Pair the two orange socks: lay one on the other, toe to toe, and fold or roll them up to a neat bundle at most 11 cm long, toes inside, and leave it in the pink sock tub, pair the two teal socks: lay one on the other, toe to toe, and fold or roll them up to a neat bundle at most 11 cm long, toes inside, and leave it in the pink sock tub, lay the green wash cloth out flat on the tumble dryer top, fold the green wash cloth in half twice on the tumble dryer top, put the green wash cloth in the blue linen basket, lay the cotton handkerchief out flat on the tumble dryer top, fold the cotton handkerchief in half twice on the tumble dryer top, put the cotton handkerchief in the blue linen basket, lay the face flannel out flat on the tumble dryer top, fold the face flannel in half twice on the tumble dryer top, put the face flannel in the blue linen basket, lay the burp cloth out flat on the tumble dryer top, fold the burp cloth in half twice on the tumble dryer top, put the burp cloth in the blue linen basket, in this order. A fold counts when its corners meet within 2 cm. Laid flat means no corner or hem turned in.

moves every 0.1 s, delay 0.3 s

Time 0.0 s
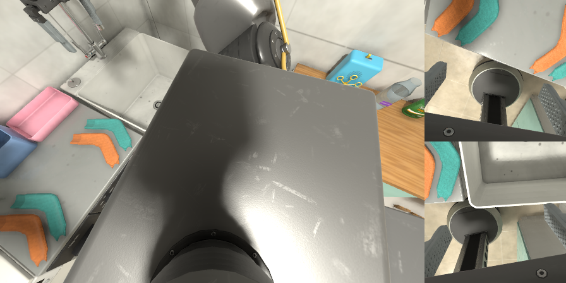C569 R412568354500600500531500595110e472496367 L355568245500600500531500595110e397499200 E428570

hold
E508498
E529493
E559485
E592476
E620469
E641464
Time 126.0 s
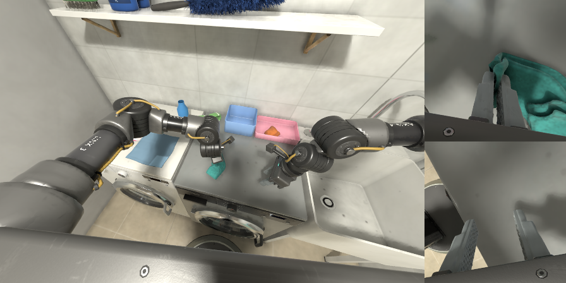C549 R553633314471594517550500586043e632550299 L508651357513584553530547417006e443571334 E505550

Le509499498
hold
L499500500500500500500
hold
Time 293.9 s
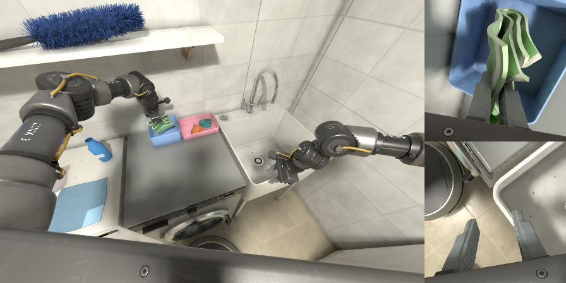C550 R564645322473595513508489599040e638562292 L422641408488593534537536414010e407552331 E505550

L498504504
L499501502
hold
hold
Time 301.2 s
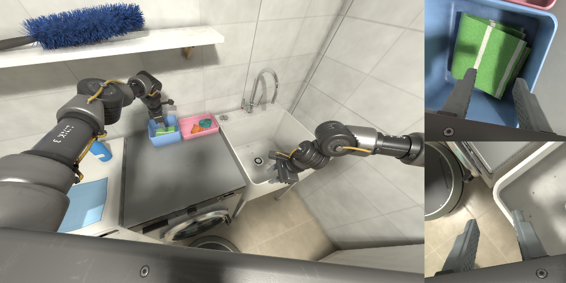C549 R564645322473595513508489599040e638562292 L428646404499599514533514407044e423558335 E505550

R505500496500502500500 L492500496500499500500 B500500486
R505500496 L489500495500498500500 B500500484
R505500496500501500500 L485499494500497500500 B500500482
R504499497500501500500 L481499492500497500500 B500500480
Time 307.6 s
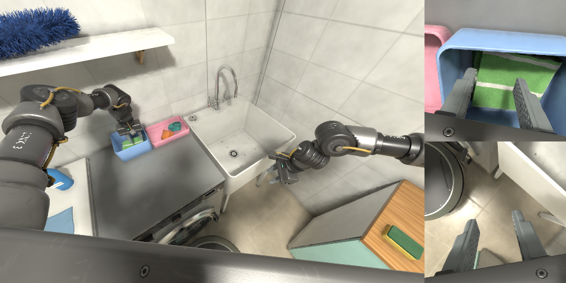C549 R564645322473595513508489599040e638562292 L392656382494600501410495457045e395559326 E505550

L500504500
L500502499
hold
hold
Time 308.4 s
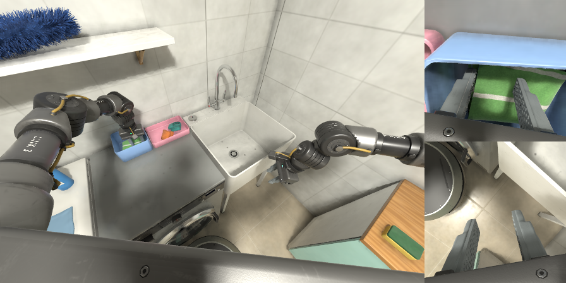C549 R564645322473595513508489599040e638562292 L392663382494600501410495457045e397563326 E505550

L499509500498500500500
L499510500498500500500
L500510500
L500510500
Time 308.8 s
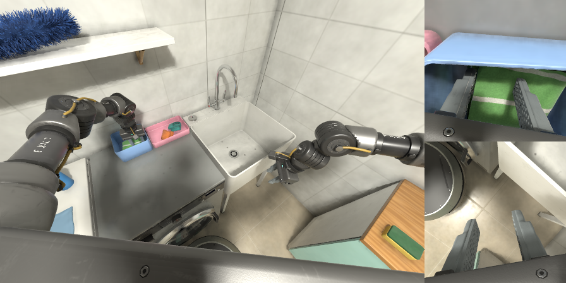C549 R564645322473595513508489599040e638562292 L391666382494600499410494457045e400566328 E505550

L500510500
L499509500
L500507500
L500505500
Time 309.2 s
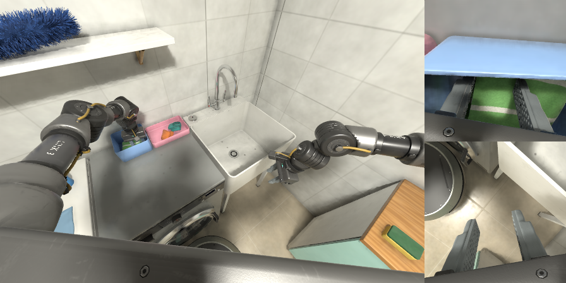C549 R564645322473595513508489599040e638562292 L391670382494600497410493458045e405571329 E505550

hold
hold
hold
L499501500500500500496
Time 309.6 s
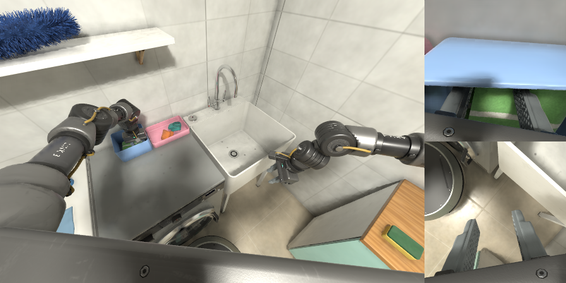C549 R564645322473595513508489599040e638562292 L391672382494600497410493458045e407574329 E505550

hold
L498501499
L497501498
L496501498
L497500499
L498500499500500500496
L498500499
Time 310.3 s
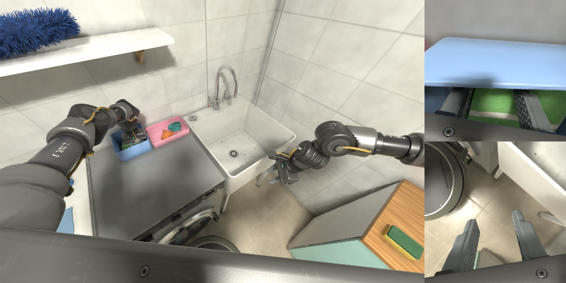C549 R564645322473595513508489599040e638562292 L390672382494600497410493458045e407574328 E505550

L498501499500500500496
L497501499
L498501499500500499496
hold
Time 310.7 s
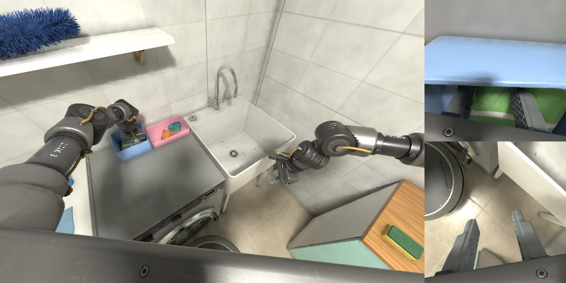C549 R564645322473595513508489599040e638562292 L389672381493600497410493457034e406574328 E505550

L500501500500500500496
hold
L500500500500500500497
hold
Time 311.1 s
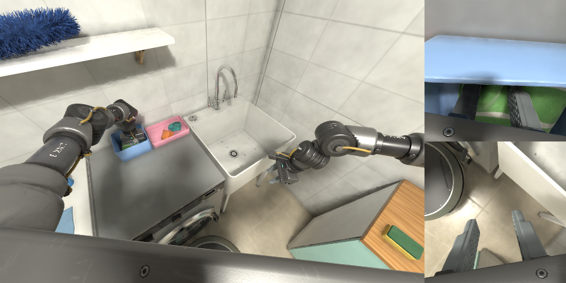C549 R564645322473595513508489599040e638562292 L389672381494600497410493457026e405574328 E505550

L500501500500500500497
L499501499
L499501499500500500497
L498500499
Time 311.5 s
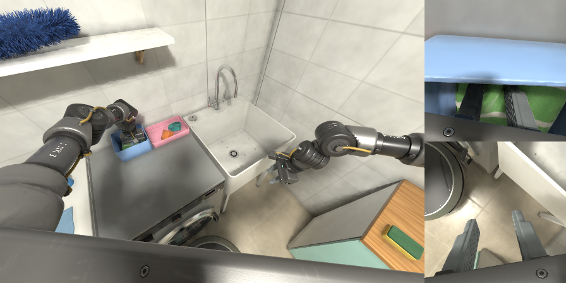C549 R564645322473595513508489599040e638562292 L389672381493600497410493457021e405574328 E505550

L498501499500500499497
L497501499
L498501499500500500497
hold
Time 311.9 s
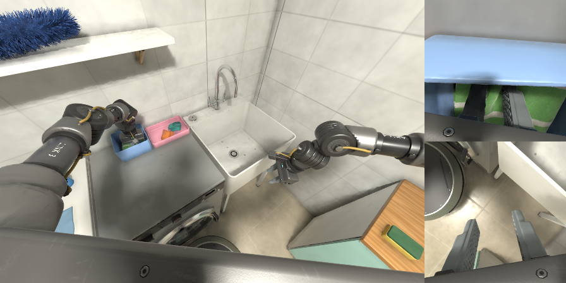C549 R564645322473595513508489599040e638562292 L388672381493600497410493457016e404574328 E505550

L500501500500500500497
hold
L500501500500500500497
hold
L499501500500500500497
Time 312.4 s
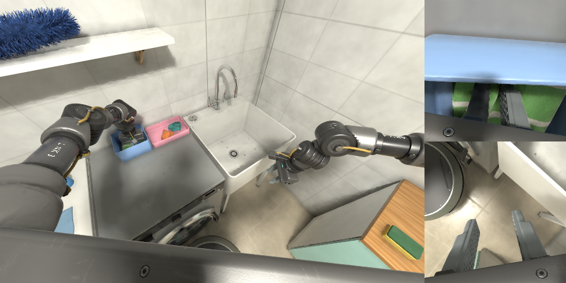C549 R564645322473595513508489599040e638562292 L388672381494600497410493457013e404574328 E505550

hold
hold
L500501500
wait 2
L500499500
L500497500
L500496500
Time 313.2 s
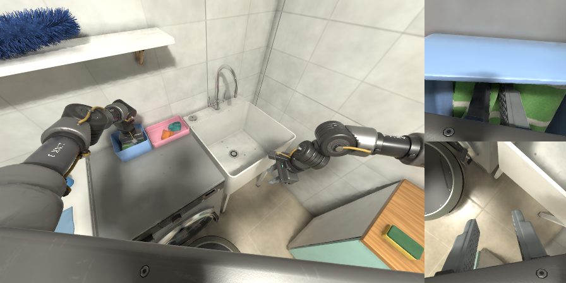C549 R564645322473595513508489599040e638562292 L387672381494600497410493457012e404574328 E505550

L501495501500499500500
L501496501500496500500
L502498502500494500500
L503500504500493500500
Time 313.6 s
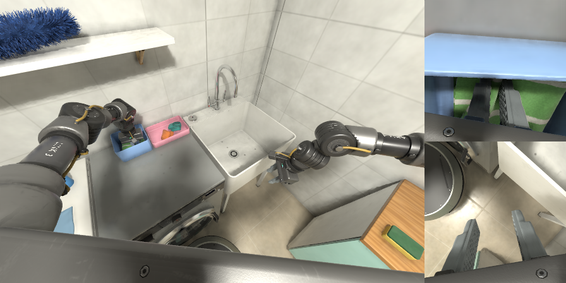C549 R564645322473595513508489599040e638562292 L388671381494600497410493457011e403572328 E505550

L504500506500493500497
L504500506500493500500
L505500506500494500500
L504500505500495500500
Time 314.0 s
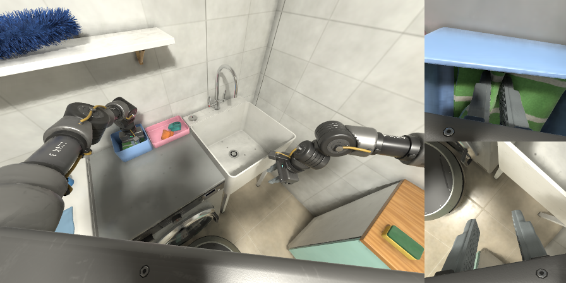C549 R564645322473595513508489599040e638562292 L389670382494600497414493450011e406573328 E505550

L503500504500497500500
hold
hold
hold
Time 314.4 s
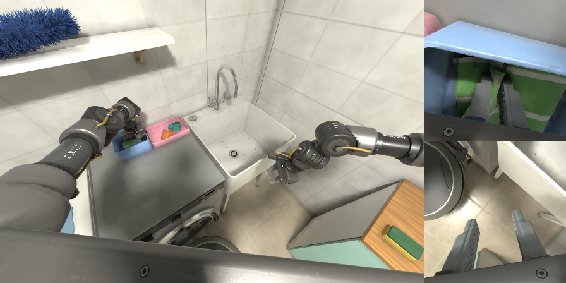C549 R564645322473595513508489599040e638562292 L390670384495600496418493443011e413577329 E505550

L500499500
L500497500
L501494501
L502493501
L503494502500498500500
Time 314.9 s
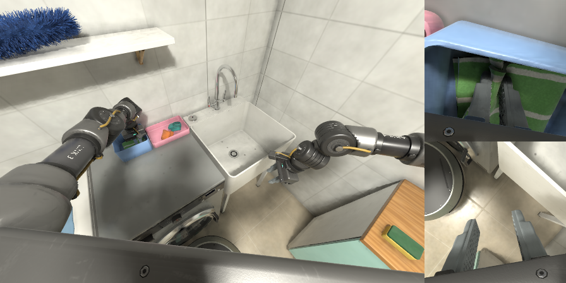C549 R564645322473595513508489599040e638562292 L391670385495600496418493443011e414578330 E505550

L504497504500496500500
L505499505
L506500505500498500500
L504499504500498500500
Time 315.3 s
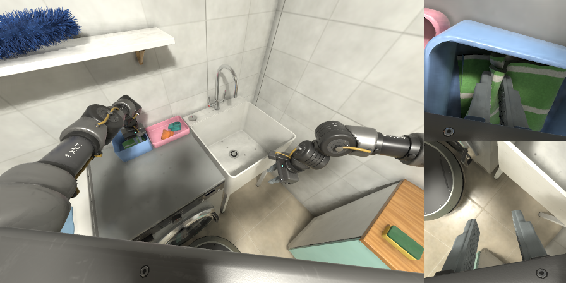C549 R564645322473595513508489599040e638562292 L391668385495600496419493441011e414576330 E505550

L503500502500498500500
L501500501
hold
hold
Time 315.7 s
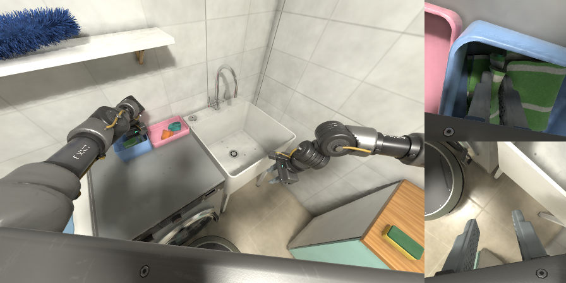C549 R564645322473595513508489599040e638562292 L393667387495600496421493439011e417578330 E505550

L499500502501500501500
L498500503502500501500
L497500504503500501500
L496500504504500502500e493495500
L496502504505500502500e487492500
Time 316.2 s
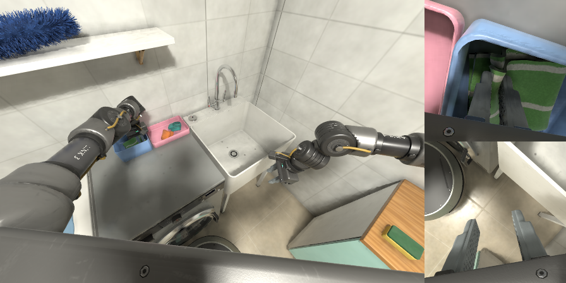C549 R564645322473595513508489599040e638562292 L393668388494600497422493438011e418578330 E505550

L497502503505500502500e484492498
L497502502504500502500
L499501501503500501500
hold
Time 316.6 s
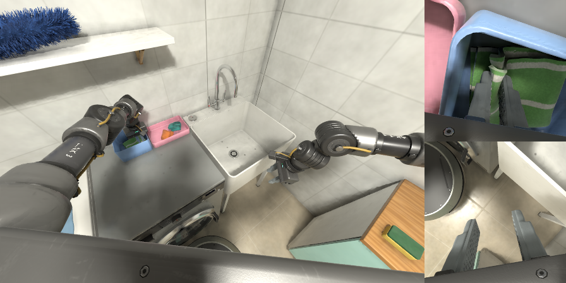C549 R564645322473595513508489599040e638562292 L392668390492600503422495438010e415576330 E505550

L500500500
hold
hold
L500500500500500499496
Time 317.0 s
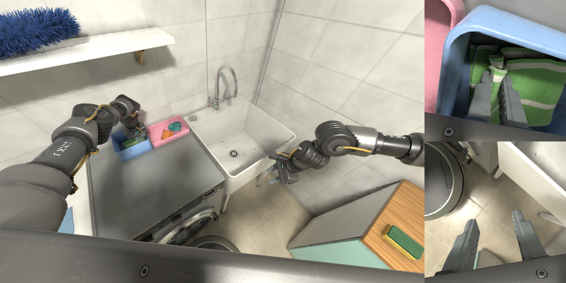C549 R564645322473595513508489599040e638562292 L391668390491599506422496438010e410574329 E505550

L500500499500500499514
L500500499501500499506
L500499500501500499518
L499498500501500498500
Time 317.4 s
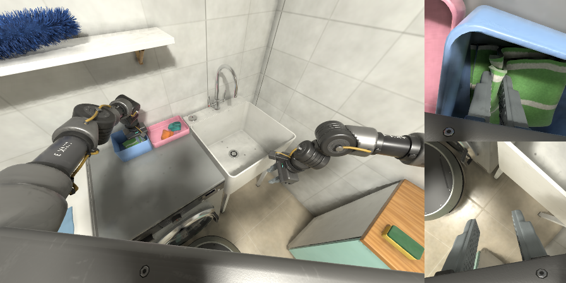C549 R564645322473595513508489599040e638562292 L391668390491599506422497438010e410575329 E505550

L499497499502501498508
L498494498502501498500
L498491497502501498504
L499490496501501498500
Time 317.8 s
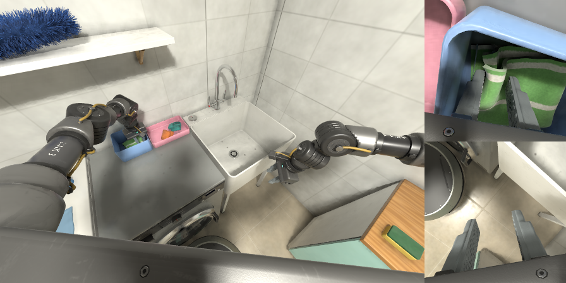C549 R564645322473595513508489599040e638562292 L391668390493599508422499438032e407573329 E505550

L499490495501501498504
L500490496500502499500
L499490496499502499504
L499490495499502499500
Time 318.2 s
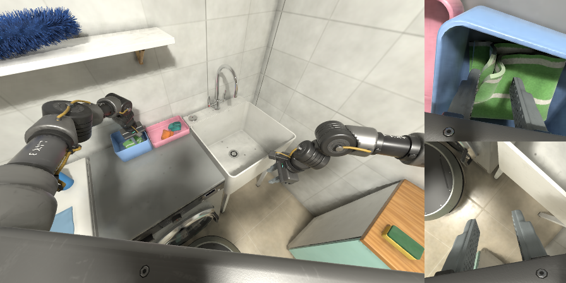C549 R565645322473595513508489599040e638562292 L391665389496599510421503439040e398569326 E505550

L499490494
L499492495500501500500
L499495497499501500500
L500497498
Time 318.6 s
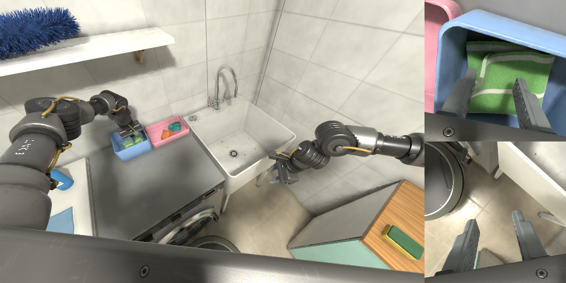C550 R564645322473595513508489599040e638562292 L390660387497599510419504441044e393565324 E505550

L501499500500500500505
L500500500500500500500
hold
hold
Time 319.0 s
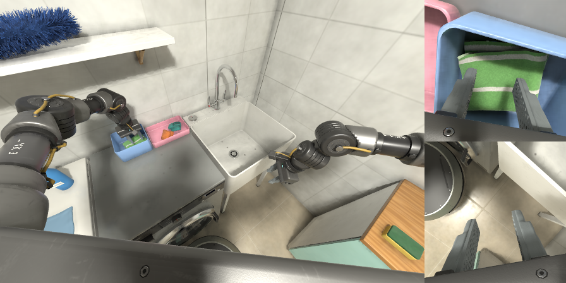C549 R564645322473595513508489599040e638562292 L390658385498600509419503442044e391563324 E505550

L500500500500500500497
hold
hold
hold
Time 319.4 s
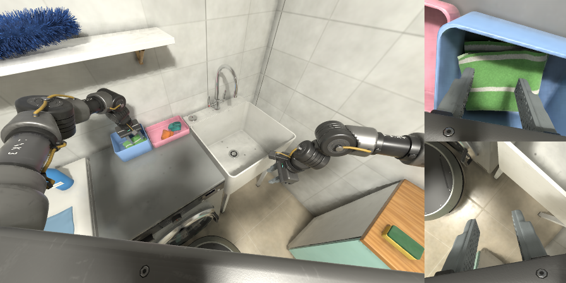C549 R564645322473595513508489599040e638562292 L390659386498600509419503442049e391563324 E505550

L501496499500500499504
L503492497500500499513
L505488496500500498500
L506486494500500497508
L507485493499500497500
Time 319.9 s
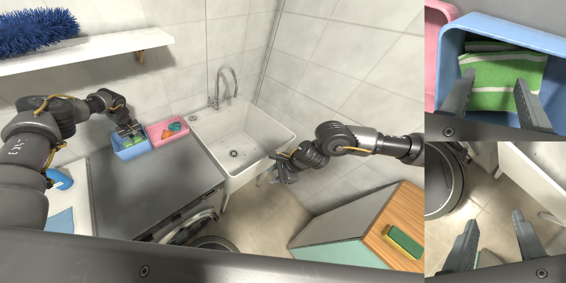C549 R564645322473595513508489599040e638562292 L390658385498600509419504442049e390563323 E505550

L507485492499499497506
L507485491500499497500
L506487489500498497503
L505489491500498497500
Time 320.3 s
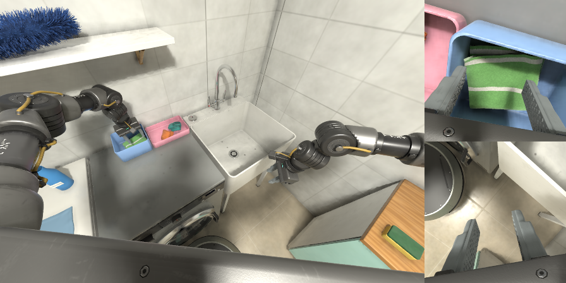C549 R564645322473595513508489599040e638562292 L393653383501600509419506442068e386559321 E505550

L504493493
L503497496500499499500
hold
hold
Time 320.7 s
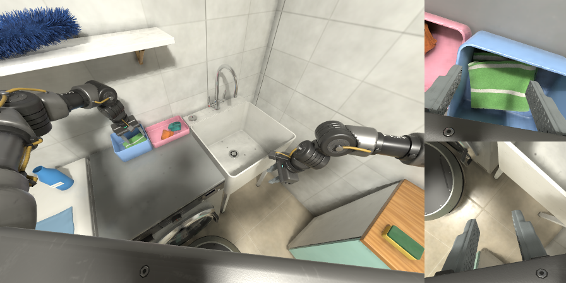C549 R564645322473595513508489599040e638562292 L395647380505599509420510440077e380556318 E505550

hold
L503496495499499500497
L508491489499497500489
L518485480498494500500
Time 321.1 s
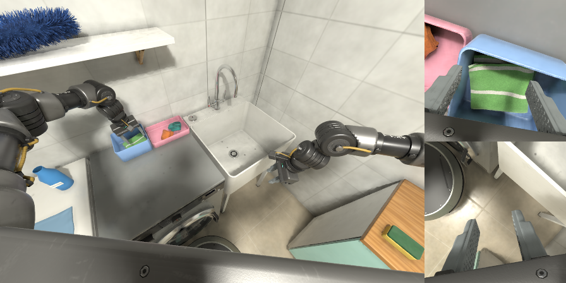C549 R564645322473595513508489599040e638562292 L396646379506599509421510439077e379555317 E505550

L527482472496492499484
L534483469495491499500e496487497
L538488468495490499496e500486500
L538493470496488499500e500491501
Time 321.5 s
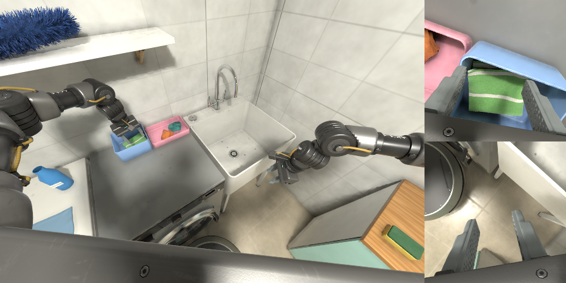C550 R564645322473595513508489599040e638562292 L400643374506600508424509436066e377554315 E505550

L536498473497486498497e501500501
L536500476498484497500e503504502
L537500479498483496497e506505504
L541501481498482496500e509505509
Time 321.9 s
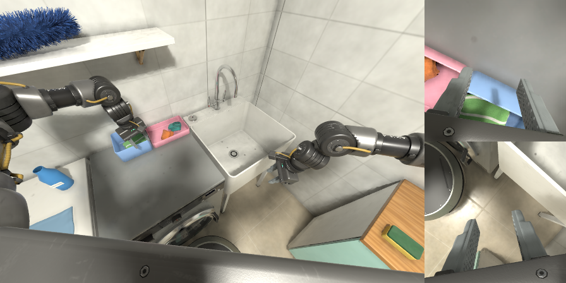C549 R564645322473595513508489599040e638562292 L415637362506600503434506425054e376549314 E505550

L546501481499481497497e515505513
L548502482499482497500
L549501483499483497500
L548502484499484497500
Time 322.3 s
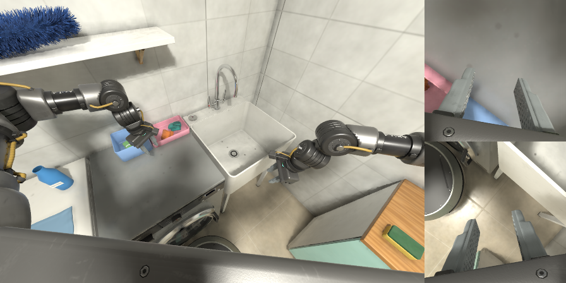C549 R565645322473595513508489599040e638562292 L431637353510599503455507411048e378551316 E505550

L545502485499485497497
L534501488499489498500
L522501492500493498500
L510501496
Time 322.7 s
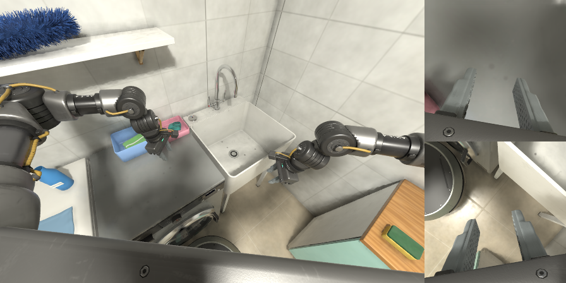C549 R564645322473595513508489599040e638562292 L451639345513599505479507402045e387554322 E505550

L502500499
L499499500500500500500
hold
hold
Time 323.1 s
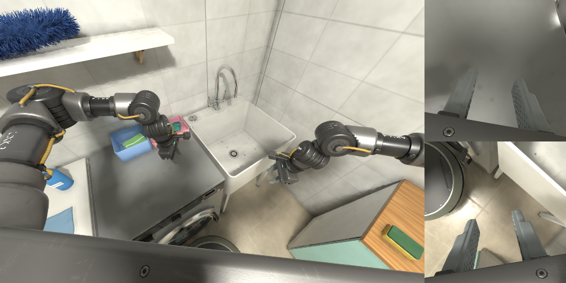C549 R564645322473595513508489599040e638562292 L461639342514599506491507401042e394556326 E505550

hold
L500500500 B500500502
B500500507
B500500512
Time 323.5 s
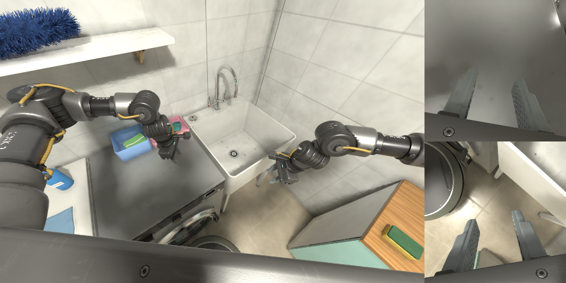C549 R564645322473595513508489599040e638562292 L461639342514599506491507401042e394556326 E505550

B500500518
B500500523
R499500500 B500500527
B500500532
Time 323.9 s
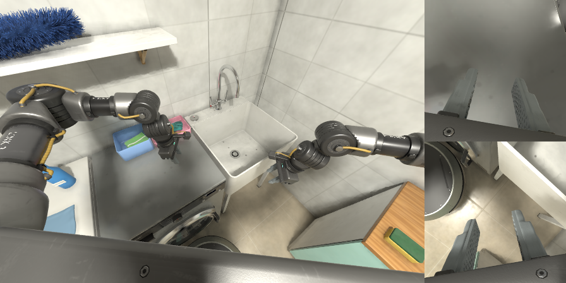C549 R564645322473595513508489599040e638562292 L461639342514599506491507401042e394556326 E505550

B500500537
L499500500 B500500541
B500500545
L499500499 B501500550
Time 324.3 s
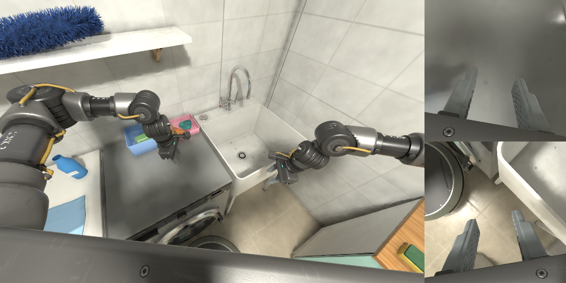C549 R564645322473595513508489599040e638562292 L461639342514599506491507401042e394556326 E505550

R499500500 B501500554
B500500558
B500500561
L499500499500499500500 B500500566
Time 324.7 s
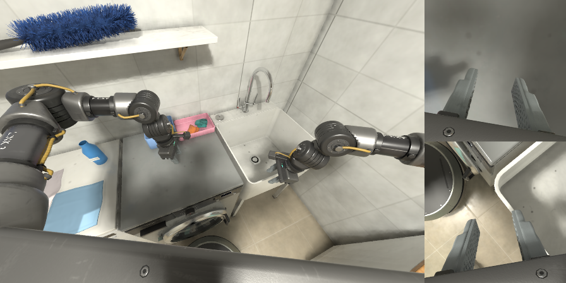C549 R564645322473595513508489599040e638562292 L461639342514599506491507401042e394556326 E505550

R499499500 B500500569
B500500572
B500500574
B500500576
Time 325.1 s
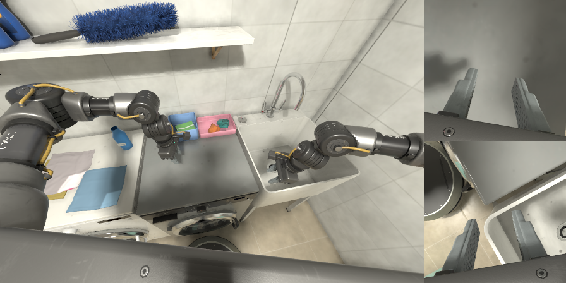C549 R564645322473595513508489599040e638562292 L461639341514599506492507401042e394556326 E505550

B501500580
B501500581
B500500584
B500500584
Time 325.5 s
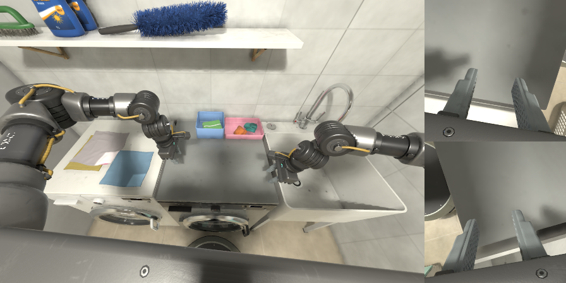C550 R564645322473595512508489599040e637562292 L461639341514599506492507401042e394556326 E505550

B500500586
B500500587
B501500588
B501500589
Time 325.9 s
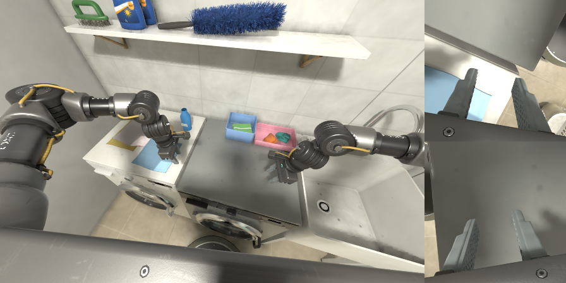C550 R564645322473595512508489599040e637562292 L461639341514599506492507401042e394556326 E505550

B500500588
B500500588
B500500588
B500500586
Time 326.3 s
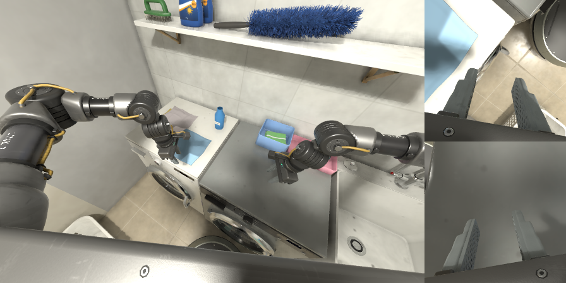C550 R564645322473595513508489599040e637562292 L461639341514599506492507401042e394556326 E505550

B500500586
B501500585
B501500583
B500500580
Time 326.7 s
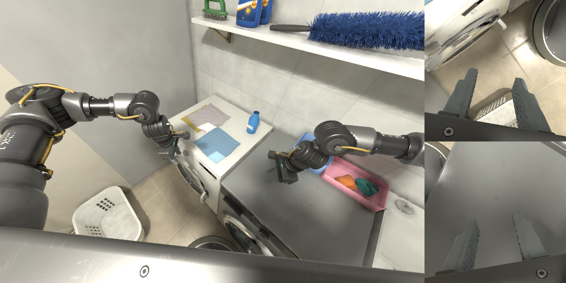C549 R564645322473595512508489599040e638562292 L461639341514599506492507401042e394556326 E505550

B500500576
L500499499 B500500576
B500500572
B500500569
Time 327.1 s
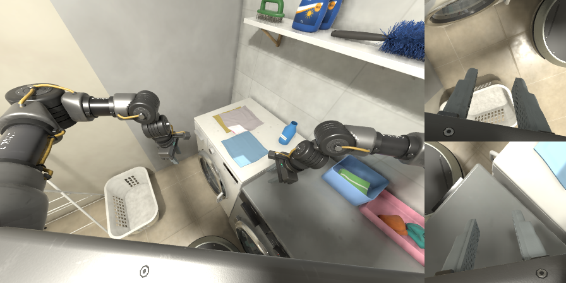C550 R564645322473595512508489599040e638562292 L461639341514599506492507401042e394556325 E505550

B501500565
B501500562
B500500559
B500500555
